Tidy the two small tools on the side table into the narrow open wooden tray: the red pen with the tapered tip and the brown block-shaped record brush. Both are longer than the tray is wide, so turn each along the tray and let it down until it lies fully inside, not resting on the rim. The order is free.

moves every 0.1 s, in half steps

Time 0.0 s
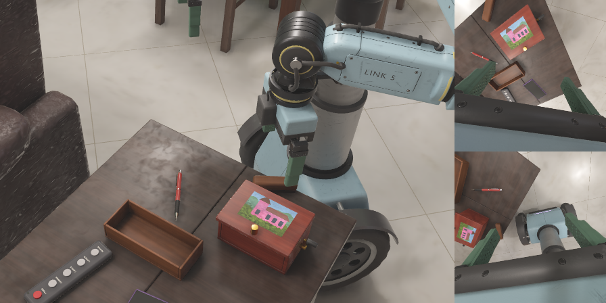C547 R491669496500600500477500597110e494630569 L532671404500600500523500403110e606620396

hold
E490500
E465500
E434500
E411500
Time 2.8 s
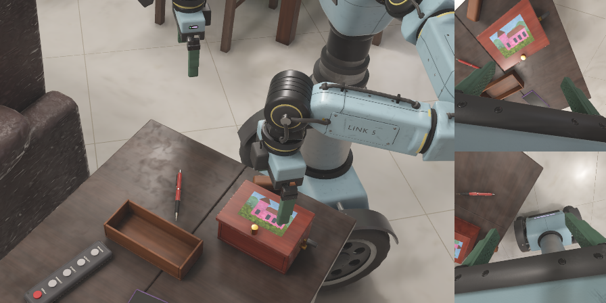C547 R491695496500600500477500597110e494655569 L532697404500600500523500403110e606645396

hold
hold
hold
L497502501500502500500
L494502504500504500500
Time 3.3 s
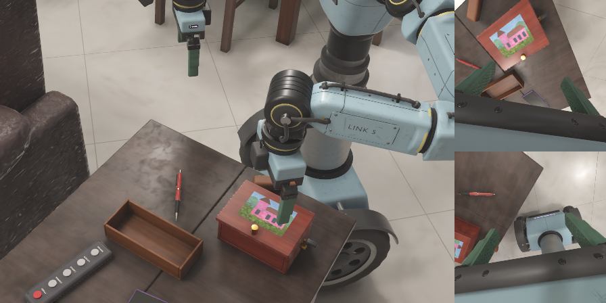C547 R491694496500600500477500597110e494654569 L532696404500600500523500403110e606645396

L491504508500508500500
L487506513500512500494
L481508519500516500500
L476510522500520500492
L471512524500526500500
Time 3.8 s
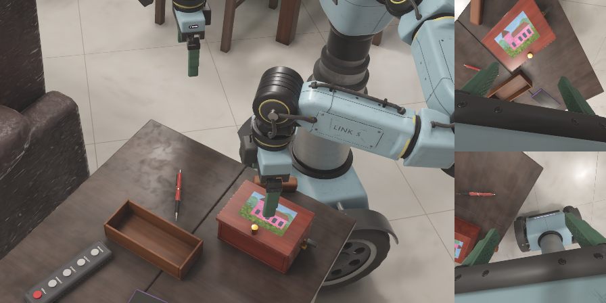C547 R491694496500600500477500597110e494654569 L528698408500600500510500400100e601652396

L470514528500530500495
L467518531500534500500
L464520534500536500494
L464522534500536500500
L466522533500536500495
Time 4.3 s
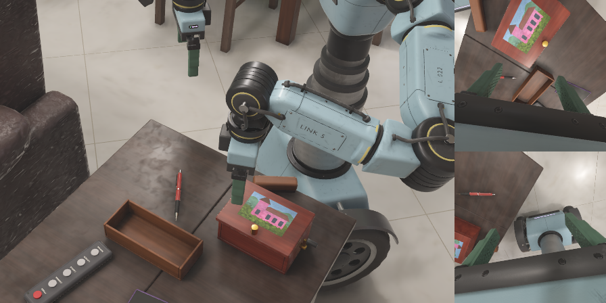C547 R491694496500600500477500597110e494654569 L518703417500600500478500402089e590663399

L466524533500538500500
L464524534500538500494
L464524534500538500500
L464526532499536502495
L467530531499536502500
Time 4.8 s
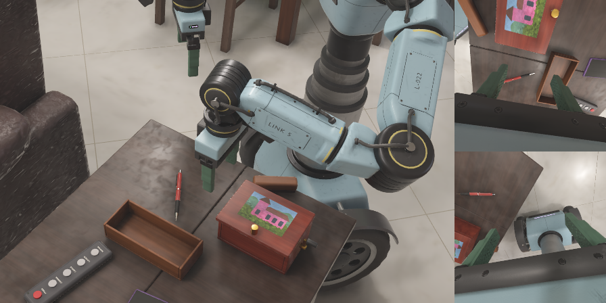C547 R491694496500600500477500597110e494654569 L509710426500600500446500416073e579670404

L469532530500538500494
L469532530500538500500
L471530531500536500495
L472532529500536500500
L474536527500536500494
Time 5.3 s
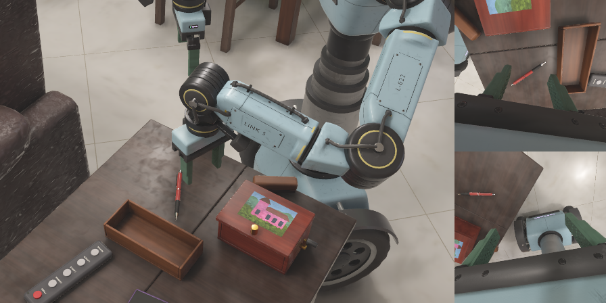C547 R491694496500600500477500597110e494654569 L500718434501600500420501440062e570675409

L476536528499538502500
L479534527501538503495
L477538524500536500500
L475542524500536500495
L478542522500534500500
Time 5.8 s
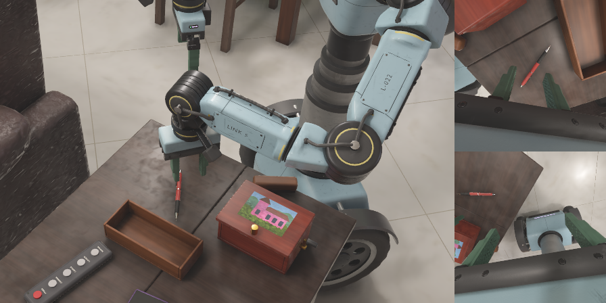C547 R491694496500600500477500597110e494654569 L494729441501600500404501472046e564679414

L483540520500532500497
L486534517499528502500
L487528513499522502500
L491522510500518500500
L491516508500514500500
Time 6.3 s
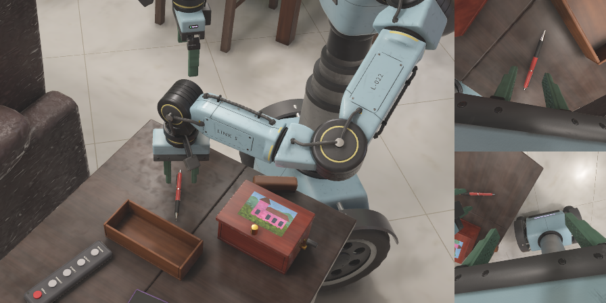C547 R491694496500600500477500597110e494654569 L490738445501600500400501496043e560681418

L494510504500508500500
L497506503500504500497
L497504501
L498502499502502501500
L500500500
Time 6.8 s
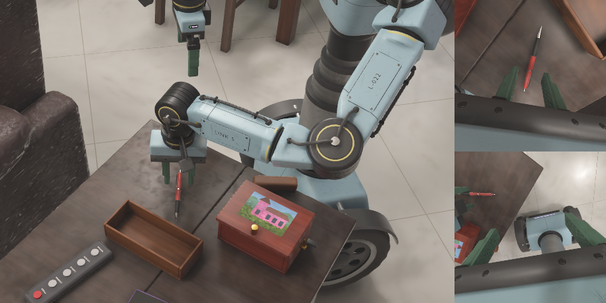C547 R491694496500600500477500597110e494654569 L489739446500600500400500501040e559682419

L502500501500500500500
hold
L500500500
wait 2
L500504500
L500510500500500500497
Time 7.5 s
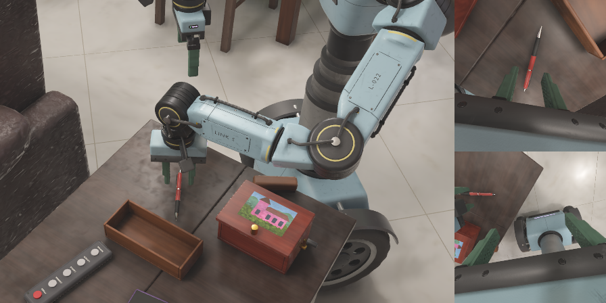C547 R491694496500600500477500597110e494654569 L489739446500600500400500501040e559682419

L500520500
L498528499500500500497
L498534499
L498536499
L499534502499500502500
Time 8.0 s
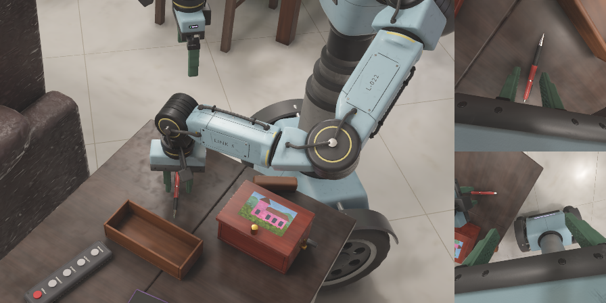C547 R491694496500600500477500597110e494654569 L489747446501600500400501501034e559684421

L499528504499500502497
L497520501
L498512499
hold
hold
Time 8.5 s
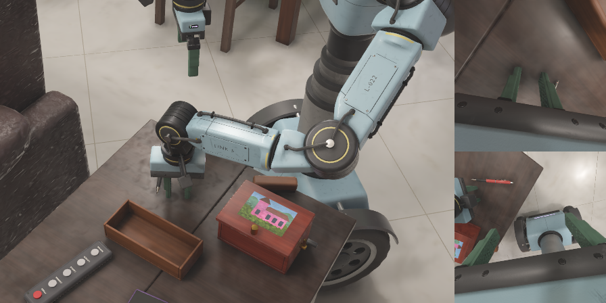C547 R491694496500600500477500597110e494654569 L488752446500600500400500501031e559686422

L498498499
L498492499
L497480501500502500500
L498472506
L496474511500502500500
